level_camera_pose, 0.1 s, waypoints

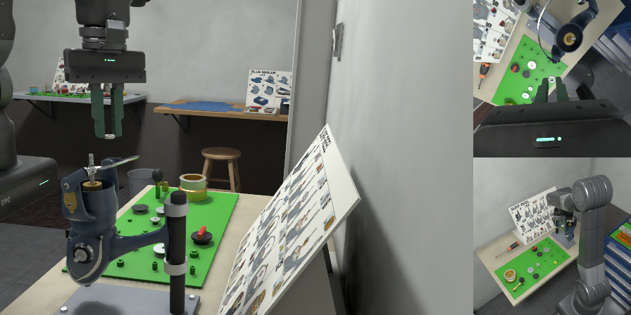R -197 121 618, 1 100 0, -84 1 -54, 15. Base. Camera 373, 1 25 97, 100 -5 0
R451530404501600500416501446015 B500500500

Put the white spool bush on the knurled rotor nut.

R450522393500600500416500447010 B501500501
